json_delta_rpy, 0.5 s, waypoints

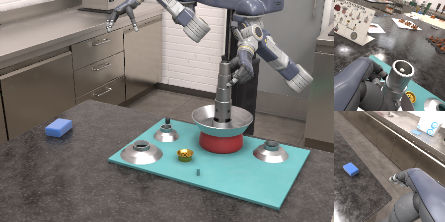R 473 -153 335, 24 34 -91, 82 -57 0, 96, tips 15 -12 123, 21 106 124, 4 106 125, -13 107 122, -28 104 102. L 446 450 254, 73 -19 -66, -26 -97 -1, 24, tips 15 -19 124, 14 -71 125, 6 -45 63, -10 -43 56, -22 -42 51. Base. Camera 1536 1494 776, -57 -72 -39, -78 62 0

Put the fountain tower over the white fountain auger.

{"right": {"position": {"x": 0.0, "y": 0.0, "z": -0.2}}, "left": {"position": {"x": -0.5, "y": -0.1, "z": -3.7}, "rotation": {"roll": 0.1, "pitch": 0.1, "yaw": 0.1}, "grip": 0.09, "thumb": {"thumb_x": 3.2, "thumb_y": -31.8, "thumb_z": -9.9}, "index": {"index_x": 5.7, "index_y": 32.9, "index_z": -12.0}, "middle": {"middle_x": 0.0, "middle_y": 0.8, "middle_z": 0.6}, "ring": {"ring_x": -0.1, "ring_y": -0.3, "ring_z": 0.0}, "little": {"little_x": 0.5, "little_y": 0.2, "little_z": 0.2}}, "base": {"forward": 0.1, "left": 0.0, "turn_left": 0.0}}
